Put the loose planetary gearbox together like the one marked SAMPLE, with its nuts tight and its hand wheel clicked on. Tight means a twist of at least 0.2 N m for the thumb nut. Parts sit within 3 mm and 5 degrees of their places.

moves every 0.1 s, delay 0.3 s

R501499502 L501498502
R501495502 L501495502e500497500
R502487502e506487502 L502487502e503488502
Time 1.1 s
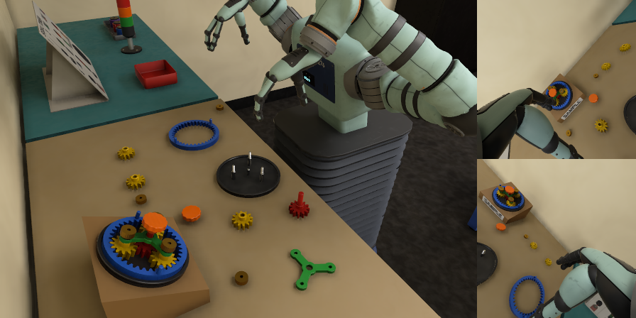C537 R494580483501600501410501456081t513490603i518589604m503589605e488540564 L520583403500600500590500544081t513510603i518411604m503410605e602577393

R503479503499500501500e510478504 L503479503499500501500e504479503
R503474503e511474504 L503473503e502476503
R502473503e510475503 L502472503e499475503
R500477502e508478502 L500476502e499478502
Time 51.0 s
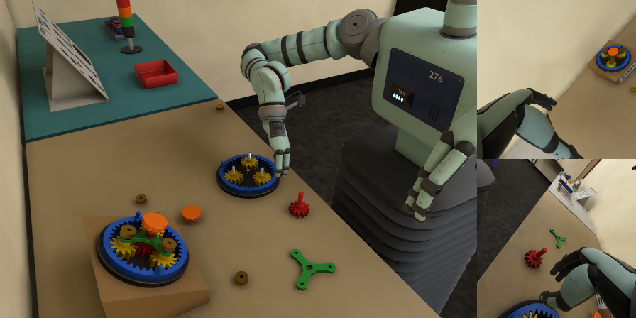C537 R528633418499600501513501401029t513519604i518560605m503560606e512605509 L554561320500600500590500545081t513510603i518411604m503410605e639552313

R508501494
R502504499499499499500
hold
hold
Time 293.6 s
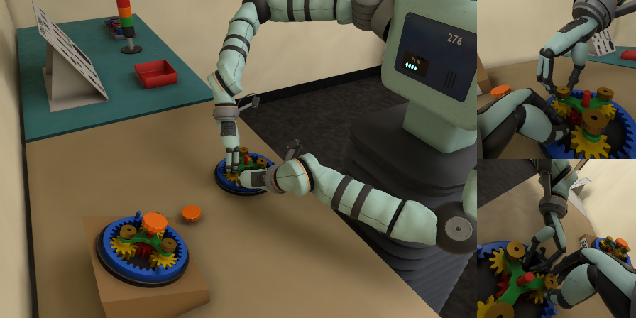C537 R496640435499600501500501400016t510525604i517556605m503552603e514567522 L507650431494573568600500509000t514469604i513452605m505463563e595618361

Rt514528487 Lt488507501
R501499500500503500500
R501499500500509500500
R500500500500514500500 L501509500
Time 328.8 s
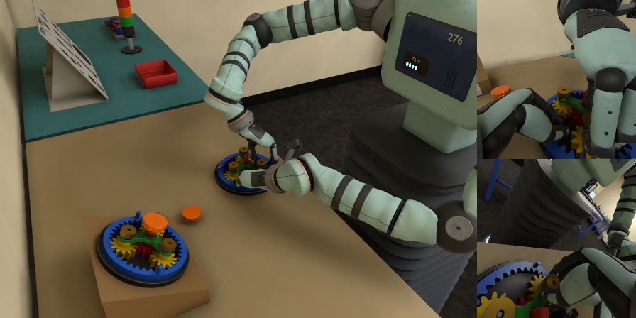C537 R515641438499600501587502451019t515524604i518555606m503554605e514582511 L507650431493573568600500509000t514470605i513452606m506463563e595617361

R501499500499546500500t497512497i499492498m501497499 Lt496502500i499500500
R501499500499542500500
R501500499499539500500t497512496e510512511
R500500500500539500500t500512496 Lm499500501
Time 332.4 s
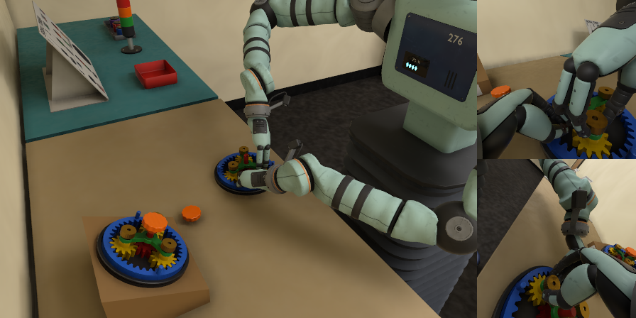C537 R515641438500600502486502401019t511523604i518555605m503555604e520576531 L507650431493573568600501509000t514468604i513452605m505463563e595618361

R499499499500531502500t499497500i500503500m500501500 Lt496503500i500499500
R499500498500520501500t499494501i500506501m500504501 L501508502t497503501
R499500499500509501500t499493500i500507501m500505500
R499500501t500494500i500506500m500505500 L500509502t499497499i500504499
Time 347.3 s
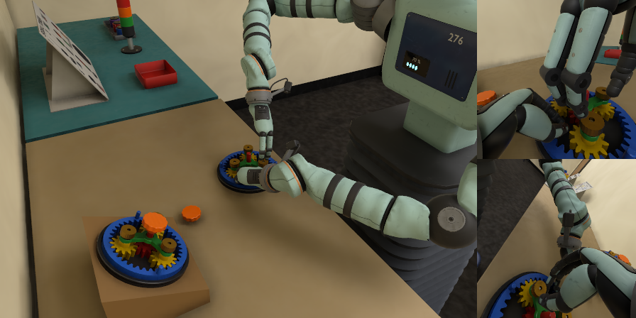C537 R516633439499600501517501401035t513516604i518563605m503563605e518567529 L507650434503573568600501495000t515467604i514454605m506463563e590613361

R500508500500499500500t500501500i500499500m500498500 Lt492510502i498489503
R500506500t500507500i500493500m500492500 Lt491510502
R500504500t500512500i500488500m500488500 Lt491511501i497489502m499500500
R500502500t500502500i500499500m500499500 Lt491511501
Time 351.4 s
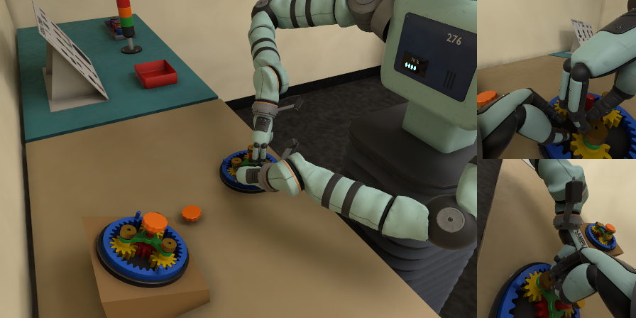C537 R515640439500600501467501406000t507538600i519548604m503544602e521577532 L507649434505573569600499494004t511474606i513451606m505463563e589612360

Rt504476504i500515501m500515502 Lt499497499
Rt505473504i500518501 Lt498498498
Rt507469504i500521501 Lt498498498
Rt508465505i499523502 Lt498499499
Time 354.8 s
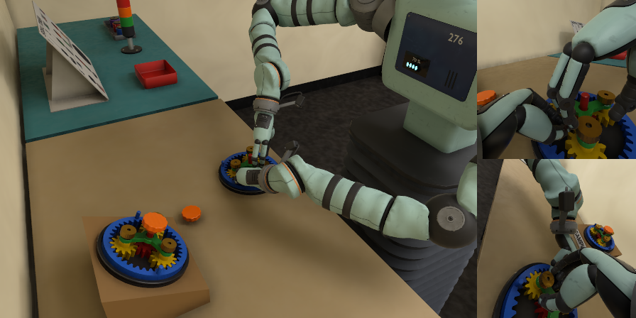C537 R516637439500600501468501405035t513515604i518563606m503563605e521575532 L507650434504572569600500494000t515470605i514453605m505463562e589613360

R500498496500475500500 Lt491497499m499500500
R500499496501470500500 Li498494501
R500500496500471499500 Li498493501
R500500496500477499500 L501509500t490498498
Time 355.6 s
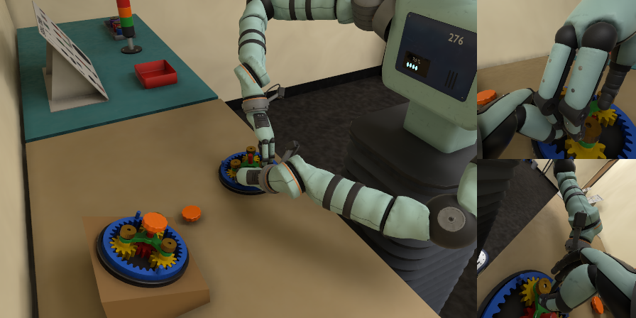C537 R517636436499600501526501403035t513515604i518563605m503563605e516568526 L507650434504572569600500494000t514470605i513453605m505463562e590613360

R500509500t500504500i500496500m500496500 L501508500
R499506500t500509500i500491500m500490500
R499503500t500511500i500488500m500489500 Lt489499499
Rt500504499i500497499m500499499
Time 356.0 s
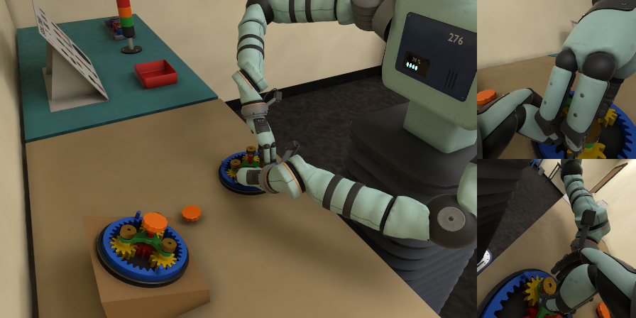C537 R517640436499600501527501404034t513516604i518563605m503562605e516571526 L507650434504572569600500494000t514469604i513452605m505463562e590613360

Rt501512496i500494497m501499498 Lt488499499
Rt502523492i499488495m501496497
Rt503527489i499484494m501493497 Li498494502
Rt503525490
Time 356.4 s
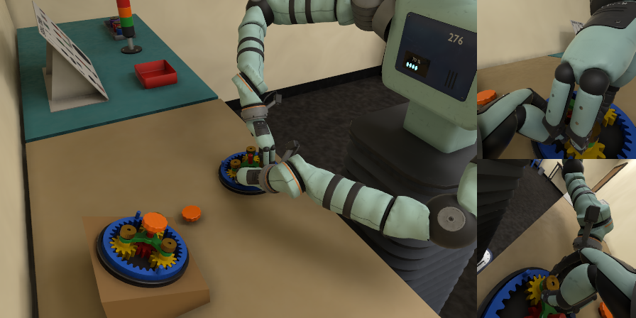C537 R517641436499600501527501404020t513523604i518555604m503555604e516571525 L507650434504572569600500494000t514469604i513451605m505463562e590613360

Rt503526489i499483494m500492497 Lt487500499
R500499499500502500500t503526490
R500499499500508500500 Lm499500501
R500499499500513500500 Lt487501498
R500499499500516500500 Li498493501
R499499499500514500500
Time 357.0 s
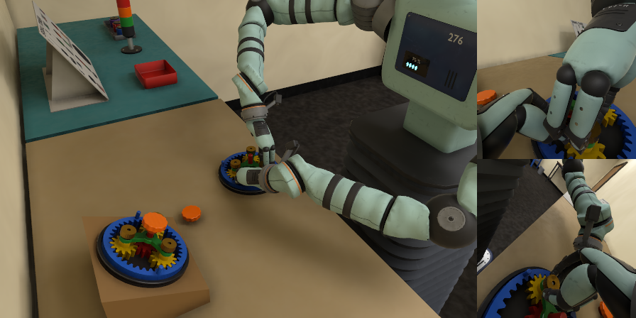C537 R517641437499600501524501403018t512524604i517555604m504554604e517571526 L507650434504572569600500495000t514468605i513452606m506463562e590613360

R499498499499508500500t507527489 Lt486501498m500500499
hold
Rt509527489
Rt506524490i500484495m500493499 Lt492502500i498495501
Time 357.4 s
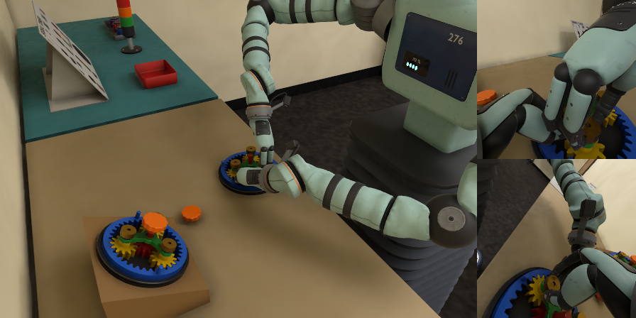C537 R517641437499600501506501400018t509524604i517554604m503554604e517571527 L507650434504572569600500495000t514469604i513452605m505463563e590613360

R500499500 L500499500500500500500t494503501i499497501
Lt496503501
Rt506525489i499483493m501495498 L501499501500500500500t498503501i499499500
Rt506526489i498481492m501494497 Lt501502501i500501499
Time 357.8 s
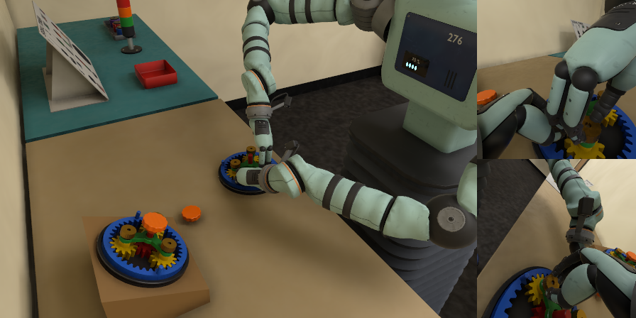C537 R516641437499600500503501400010t510528603i517552604m503550603e518572528 L507650434504572569600499494000t509468603i513450606m505463562e590613360

L501500503500500500500i500502499
Rt506524490i497483493m500495498 Lt500502501
Rt506510497i498491497m500501500 L502500502
R503499500t501489504i500506502m500504502 Lt500499500
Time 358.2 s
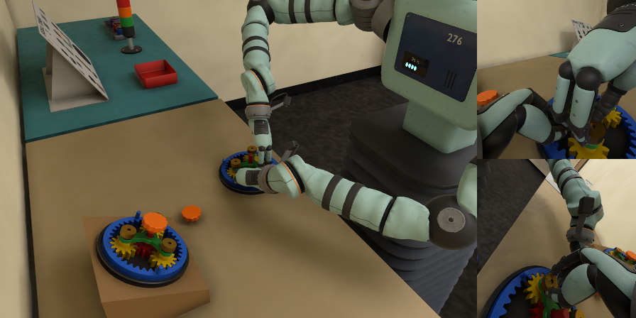C537 R516641437499600500503500400008t509529603i520552605m503547603e518571528 L507650433504572569600499495000t511469604i513450606m505463562e590612360

R503498500t499477507i501515504m500510502
R501498500t500474506i500519503m500511502
Rt502476503i499514501m500514501
hold
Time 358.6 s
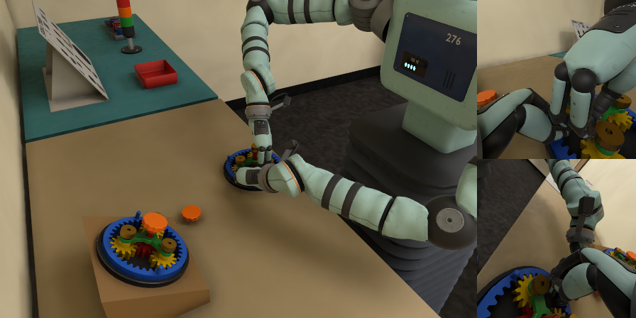C537 R516641437499600500503500400000t512544598i518542602m503546603e518571528 L507650434504572569600499495000t512471605i513453605m505463562e590613360

Rt502492501
Rt502496501m500505501 Lt499500499
Rt501500500
R501498499t500502500m500505501
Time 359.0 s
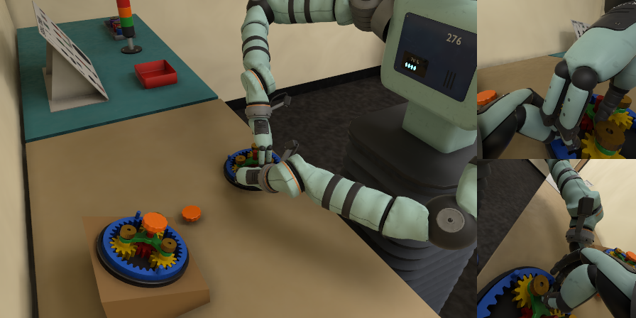C537 R516641437499600500503500400033t512515604i518562605m503560604e518571528 L507650434504572569600499495000t513470605i513452605m505463562e590613360

R502496500m500505501 Lt498500500i500499501
R502493500m500505501
R501490500 Lt499498499i501502499
R501487500m500501500 Lt499494498i501507497m501500498
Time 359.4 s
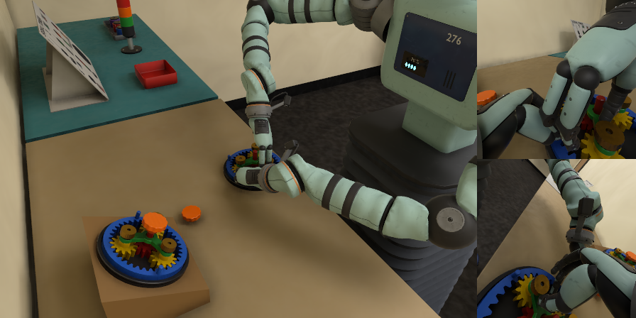C537 R516640437499600500503500400036t513515604i518563605m503563605e518571529 L507650434504572569600499494000t514469604i513452605m505463562e590613360

R502485499m500498500 Lm501500497
R501486499 Lt499494498i500506498
R501487499 Lt500492497i501508497m500500497
R502489499
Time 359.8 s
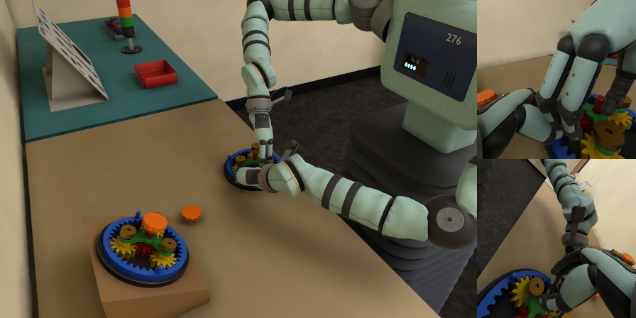C537 R516635437499600500503500400036t513515605i518563605m503565606e518568529 L507650434504572569600499495000t514466603i514455604m505463560e590613360

R502492499 Lm500500497
R502495500 Lt500495499i501506498
Lt500496499i501505498m500500497
Lt500497499i501504498
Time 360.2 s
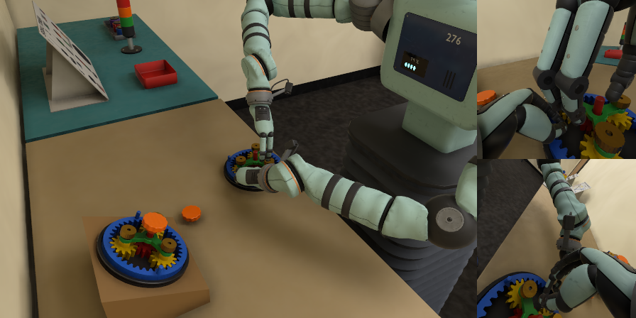C537 R516631437499600500503500400036t513515605i518563605m504564606e518565530 L507650434504572569600499494000t514465603i514456604m506463557e590613360

R501499499 Lt499498499i500502499m500500498
Lt499500500i500501500m500499499
Li499500500m500500501
Lm500500502
L501500499t500501500i500499500m500500503
L501501499m500500503
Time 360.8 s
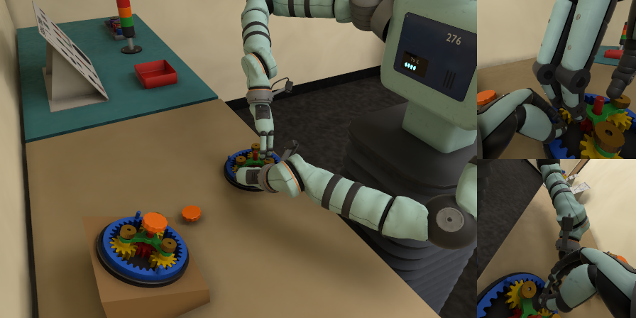C537 R516631437499600500503500400036t513515605i518563605m504564606e518565530 L507650434504572569600499494000t513466603i514456604m506463555e590613360

L501502498t500502501i500498501
L500502497t499500500i499499500m500500502
L499502496t500497500i500501500m500500501
L498502494t499498500i499500500m500500499
L497502491t499499500i499498501m500500499
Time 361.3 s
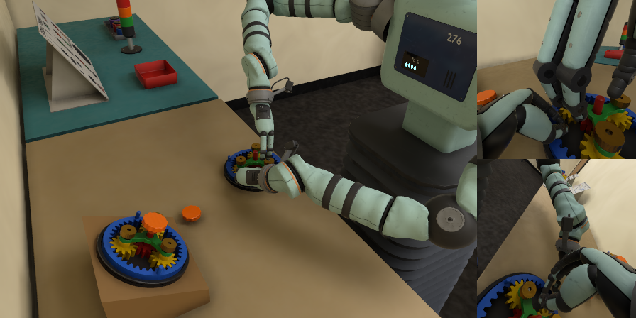C537 R516630437499600500503500400036t513515605i518563605m504564606e518565530 L507650434504572569600500494000t514467604i514456604m506463558e590613360

L496502489t499500500
L496501490i500499501m500500501
L496502490m500500502
L496502489
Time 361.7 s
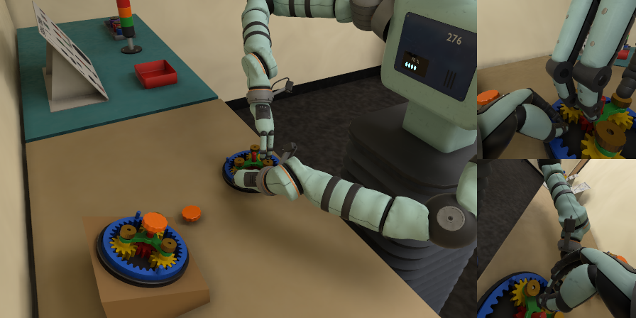C537 R516631437499600500503500400036t513515605i518563605m504564606e518565530 L505650431504572569600500494000t515466604i514456604m506463558e589612359

L496502489i499498500m500500502
L496502490
L497502492
L498502494
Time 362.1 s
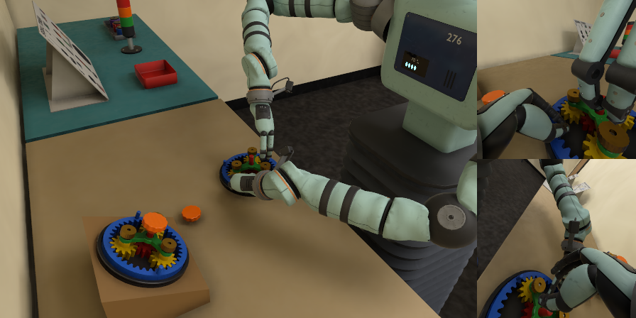C537 R516630437499600500503500400036t513515605i518563605m504564606e518565530 L503650428504572569600499494000t516468604i514457605m506463560e588610358

L499502495
L500502496m500500501
hold
L500502497
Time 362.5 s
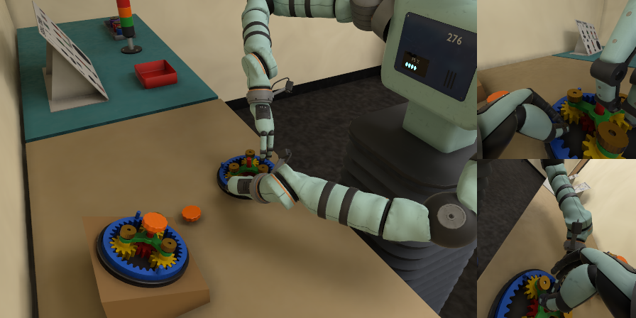C537 R516630437499600500503500400036t513515605i518563605m504564606e518565530 L502650426504572569600500494000t515467604i514457604m506463560e588610358

hold
Lt498500500
hold
R500499499500502500500 L501501498
R499499498500507500500 L502499498
R499499495501516500500 L503496499500501500500
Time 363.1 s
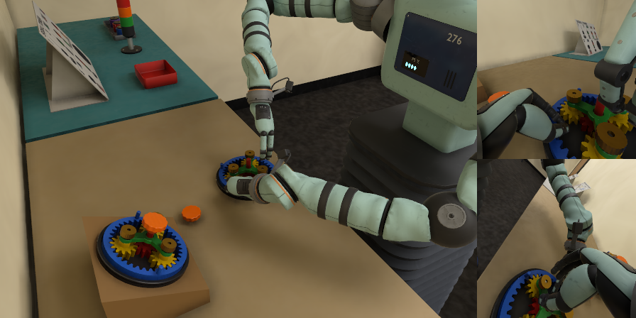C537 R516630437499600500503500400036t513515605i518563605m504564606e518565530 L502650425504572569600500494000t515467604i514457604m506463561e587609358

R500499491501530500500 L505495502500503500500
R500501488500539500500 L507496504500505500500t499501500i499497501
R500507489499538501500 L509498505500506500500t500502500m500500501
R501512492499529501500 L509499505499505500500t500502500
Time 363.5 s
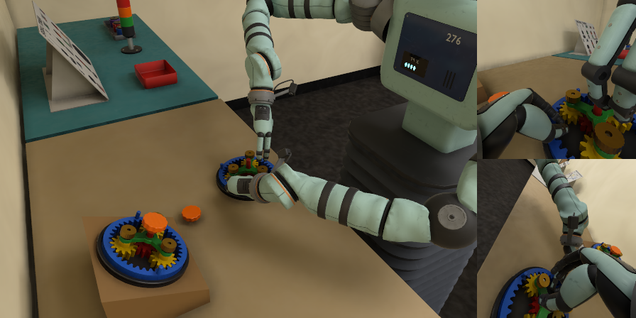C537 R515631435500600502477502403036t513515605i518563605m504564606e518568529 L502650426506572569600500492000t513467604i514455605m506463561e588609357

R502493504500486500500 L498498498500498500500i500499500
hold
R501494502
hold
